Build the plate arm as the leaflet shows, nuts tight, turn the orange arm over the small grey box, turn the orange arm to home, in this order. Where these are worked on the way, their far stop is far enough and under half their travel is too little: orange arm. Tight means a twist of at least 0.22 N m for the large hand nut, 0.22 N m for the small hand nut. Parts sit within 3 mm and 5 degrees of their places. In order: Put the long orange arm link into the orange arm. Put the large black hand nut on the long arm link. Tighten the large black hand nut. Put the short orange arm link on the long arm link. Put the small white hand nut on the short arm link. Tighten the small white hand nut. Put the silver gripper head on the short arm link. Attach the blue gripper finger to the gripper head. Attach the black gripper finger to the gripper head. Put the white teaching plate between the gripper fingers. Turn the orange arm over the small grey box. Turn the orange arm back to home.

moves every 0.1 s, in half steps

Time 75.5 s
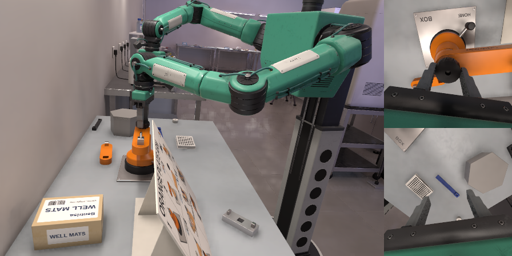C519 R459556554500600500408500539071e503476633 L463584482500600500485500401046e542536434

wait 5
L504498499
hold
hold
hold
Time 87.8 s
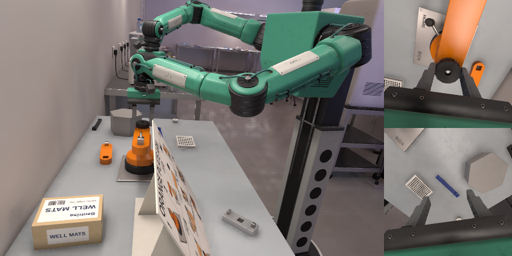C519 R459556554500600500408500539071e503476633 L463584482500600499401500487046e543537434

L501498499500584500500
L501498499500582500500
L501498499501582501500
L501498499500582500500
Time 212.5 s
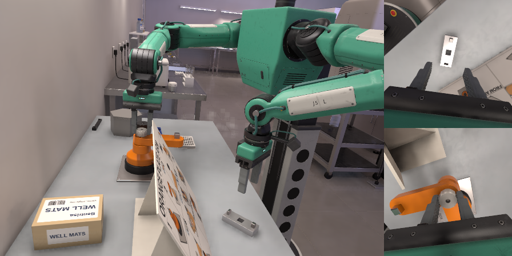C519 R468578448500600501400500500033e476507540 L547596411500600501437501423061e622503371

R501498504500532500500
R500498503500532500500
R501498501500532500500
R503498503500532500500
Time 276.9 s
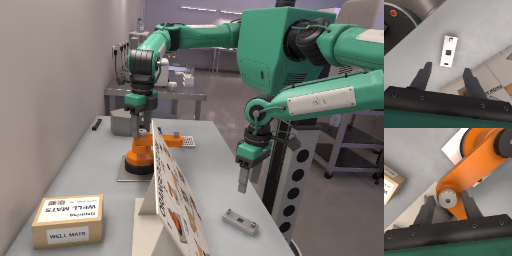C519 R467579448500600501536499593051e476508539 L547596411500600501437501423061e622503371

R503498503500436500500
R503498503497436500500
R503498503497436500500
R501498504500436500500
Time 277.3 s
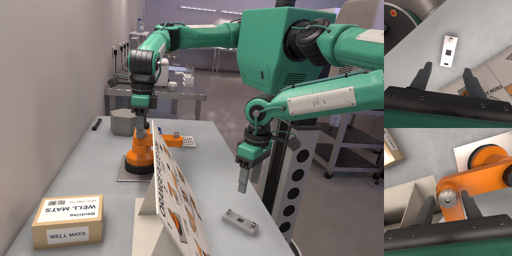C519 R467579448500600500490500600051e476508540 L547596411500600501437501423061e622503371

R503498503500436500500
R501498501500436500500
R501498501500436500500
R500498503500436500500
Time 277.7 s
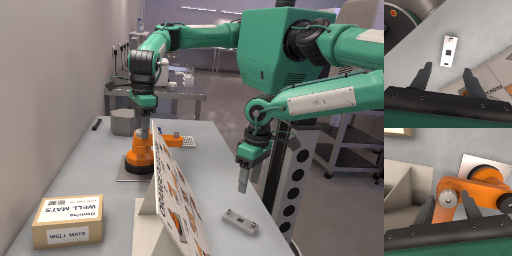C519 R467579448500600501446500584051e476508539 L547596411500600501437501423061e622503371

R501496504500438500500
R501496504500438500500
R503498503500436500500
R501498501500436500500
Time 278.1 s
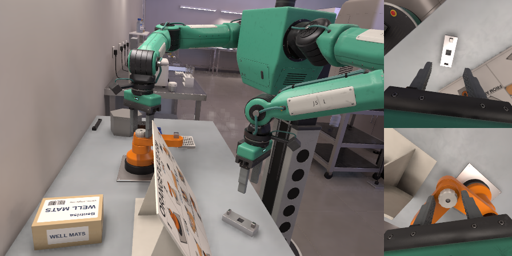C519 R467579448500600501414500551051e477508539 L547596411500600501437501423061e622503371

R501498501500436500500
R501498504500436500500
R501498504500436500500
R500498503499436499500
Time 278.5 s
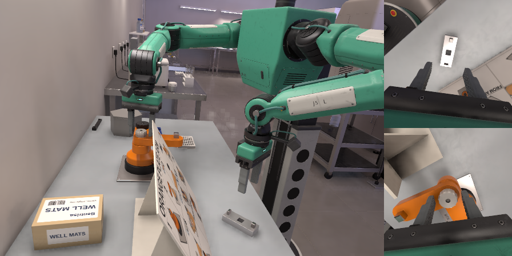C519 R467579448500600501400500507051e477508539 L547596411500600501437501423061e622503371

R501498501499436499500
R503498503500436500500
R503498503499436501500
R500498503499436501500
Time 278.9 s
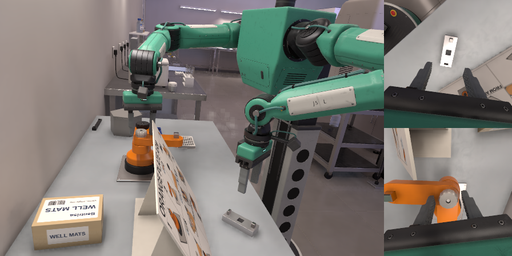C519 R467579447499600500408500462051e476508539 L547596411500600501437501423061e622503371

R500498503500452500500
R503498503500476500500
hold
hold
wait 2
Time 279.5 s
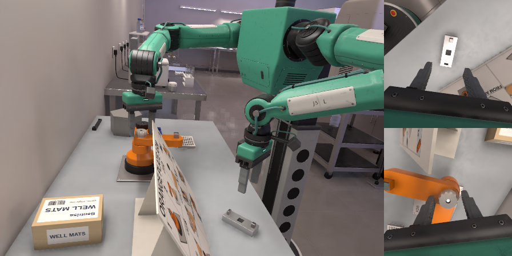C519 R467579447499600500415500447051e476508539 L547596411500600501437501423061e622503371

hold
hold
R500496503500500500495
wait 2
R503498503500500500495
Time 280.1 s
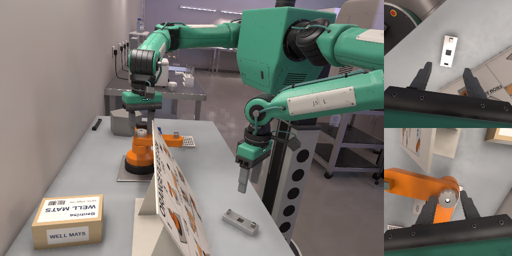C519 R467578447499600501415500447046e476508539 L547596411500600501437501423061e622503371

hold
R503498503500500500495
hold
R501498504500500500495
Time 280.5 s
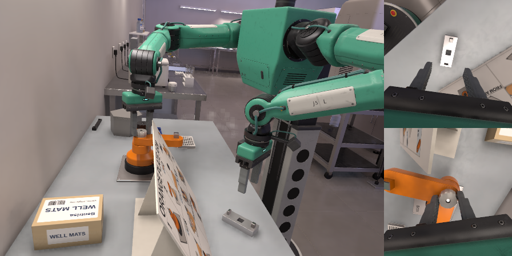C519 R467578447499600501415500447036e476508539 L547596411500600501437501423061e622503371

hold
R501498504500500500495
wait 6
R501498501
hold
hold
hold
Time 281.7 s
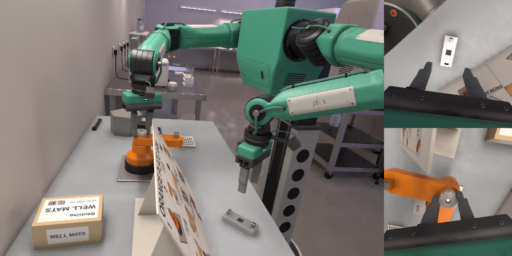C519 R467579447500600501415500447033e477508539 L547596411500600501437501423061e622503371

hold
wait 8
R503498503500518500500
R503498503500550500500
R501498504500572500500
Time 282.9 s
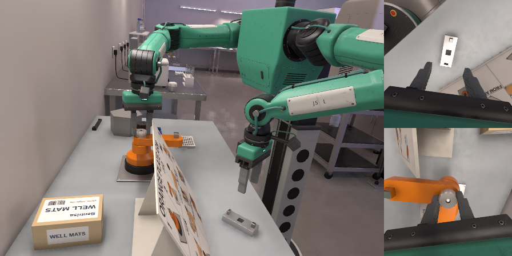C519 R467579447500600501405500468033e477508539 L547596411500600501437501423061e622503371

R501498504500580500500
R501498504500582500500
R501498504500584500500
R503498503500584500500
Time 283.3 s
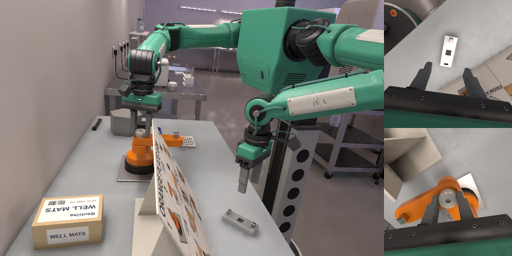C519 R467579447500600501404500527033e476508539 L547596410500600501437501422061e622503371

R503498503500582500500
R501498504500582500500
R501498504500582500500
R501498504500582500500
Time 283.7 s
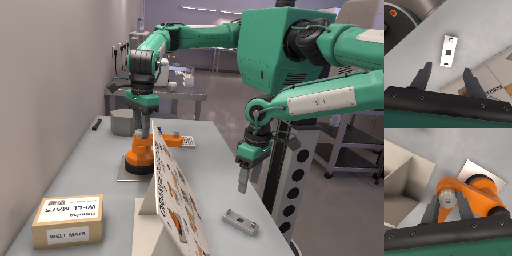C519 R467579448501600501435500576033e476508539 L547596410500600501437501423061e622503371

R503498503500582500500
R503498503501584501500
R503498503501584501500
R503498503500582500500
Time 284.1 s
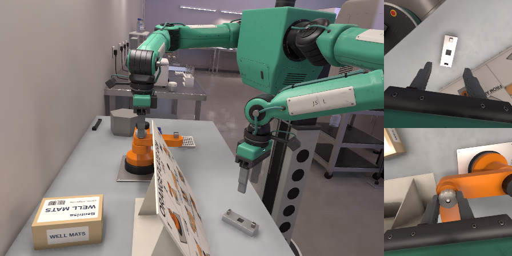C519 R467579448501600500490500599033e476508539 L547596411500600501437501423061e622503371

R503498503500582500500
R503498503500582500500
R503498503500584500500
R501498504500584500500
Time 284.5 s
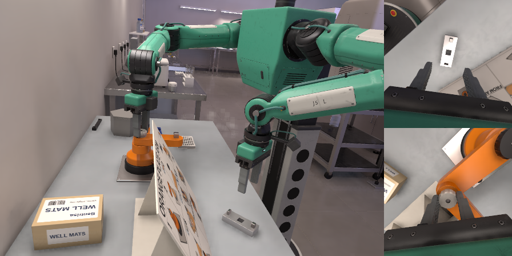C519 R467579448501600500547500588033e476508540 L547596411500600501437501423061e622503371

R501498504500584500500
R501498504500584500500
R503498503500566500500
R503498503500534500500
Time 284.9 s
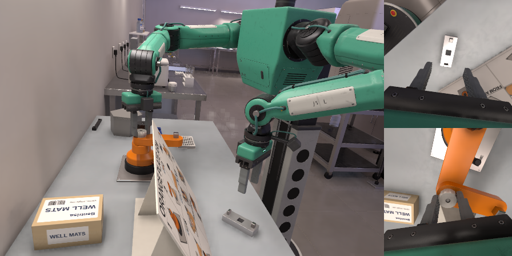C519 R467579448500600500583500555034e476508540 L547596410500600501437501422061e622503371

R501498504500496500500
hold
hold
hold
R503498503500498500500
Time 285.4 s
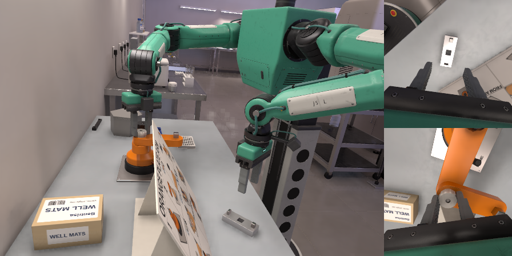C519 R467579448500600499581500558033e476508540 L547596411500600501437501423061e622503371

R501498504500500500518
hold
hold
hold
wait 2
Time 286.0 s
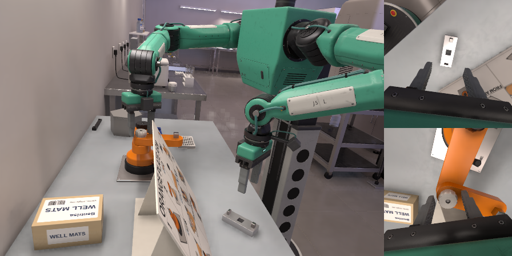C519 R467579448501600500581500558051e476508540 L547596411500600501437501423061e622503371

hold
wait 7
R501498501500488500500
R501498501500464500500
R503498503500444500500
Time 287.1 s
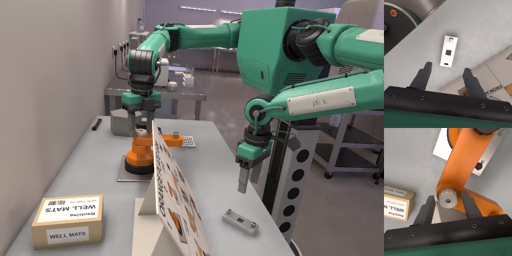C519 R467579448501600500570500571051e476508540 L547596411500600501437501423061e622503371

R503498503500438500500
R503498503500436500500
R503496503500436500500
R503496503500436500500
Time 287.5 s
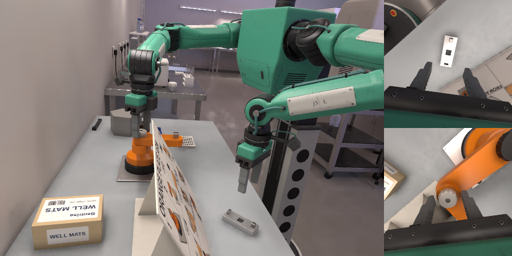C519 R467579448501600500531499595051e476508539 L547596411500600501437501423061e622503371

R500498503500436500500
R500498503499436499500
R501498504499448499500
R503498503499472501500
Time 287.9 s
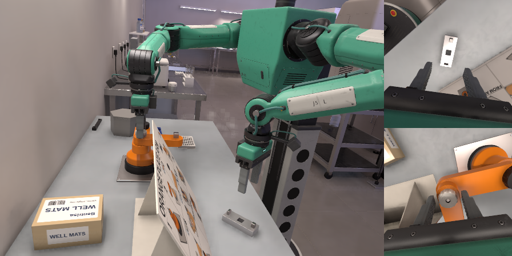C519 R467579448501600500491500600051e476508539 L547596411500600501437501423061e622503371

hold
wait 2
R501498504
hold
hold
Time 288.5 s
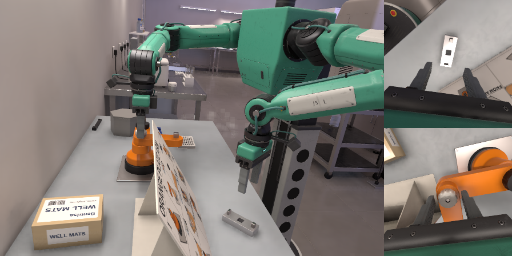C519 R467579448501600500490500599051e476508540 L547596411500600501437501423061e622503371

hold
R503498503500500500495
hold
R501498501500500500495
hold
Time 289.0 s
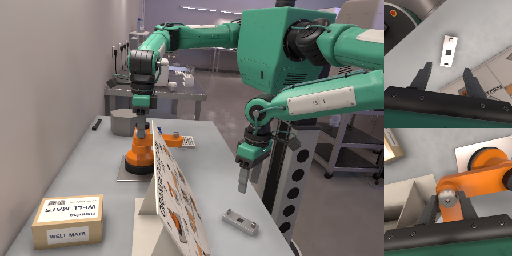C519 R467579448501600500490500599041e476508540 L547596411500600501437501423061e622503371

R501498504500500500495
hold
R501498504500500500495
hold
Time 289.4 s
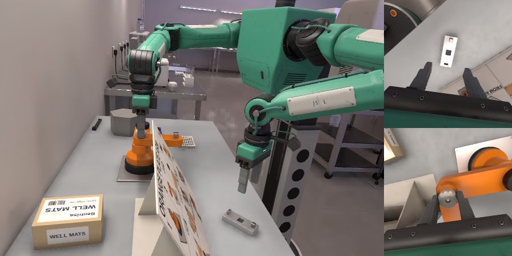C519 R467579448501600500490500599035e476508540 L547596410500600501437501423061e622503371

hold
hold
R501496504500500500495
hold
hold
hold
hold
hold
R501496501
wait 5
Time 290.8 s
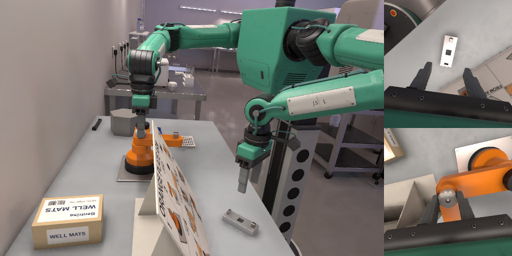C519 R467579448501600500490500600034e476508539 L547596411500600501437501423061e622503371

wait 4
R503496503500504500500
R503496503500514500500
R503496503500522500500
R503498503500522500500
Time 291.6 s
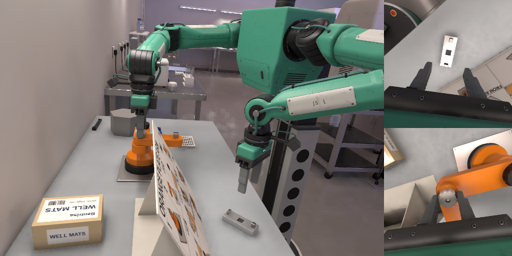C519 R467579448501600500499500600035e476508539 L547596411500600501437501423061e622503371

R501498501500516500500
R500498503500510500500
R501498504500508500500
R503498503499510501500
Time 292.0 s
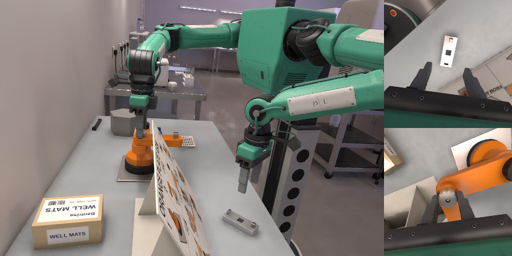C519 R467579448501600500506500600035e476508539 L547596410500600501437501423061e622503371

R503498503499510501500
R500498503500508500500
R500498503500508500500
R500498503500510500500
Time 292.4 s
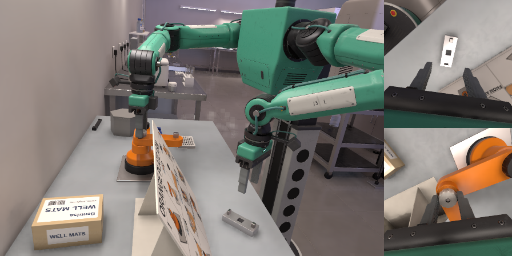C519 R467579448501600500512500599034e476508540 L547596411500600501437501423061e622503371

R503498503500498500500
R503498503
hold
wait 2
R503498503500500500517
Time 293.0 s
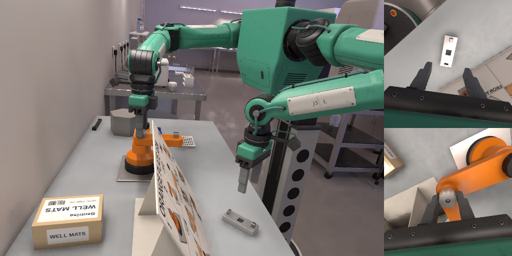C519 R467579448501600500511500599034e476508540 L547596411500600501437501423061e622503371

hold
hold
hold
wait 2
R500498503
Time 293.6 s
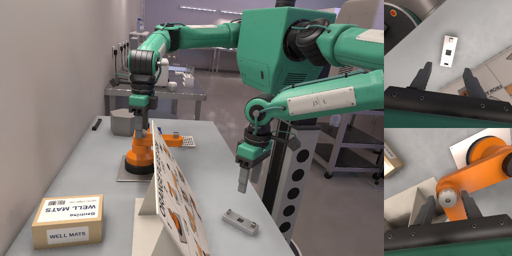C519 R467579448501600500511500599051e476508539 L547596411500600501437501423061e622503371

hold
hold
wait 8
R503498503500490500500
R503498503500468500500
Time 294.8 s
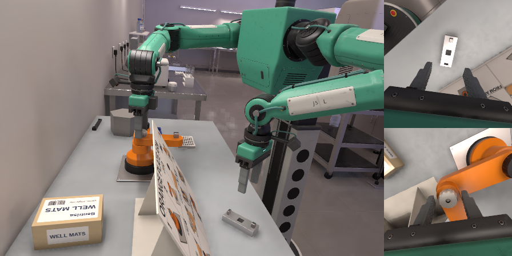C519 R467579448501600500509500600051e476508539 L547596411500600501437501423061e622503371

R501498504500452500500
R500496503500446500500
R500496503500444500500
R501498501500444500500
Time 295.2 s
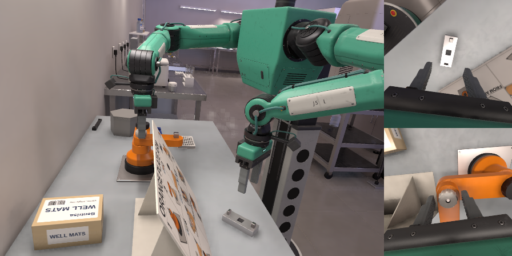C519 R467579448501600501472499596051e477508539 L547596411500600501437501423061e622503371

R503498503500444500500
R503498503499444499500
R503498503497444500500
R501498504499444501500
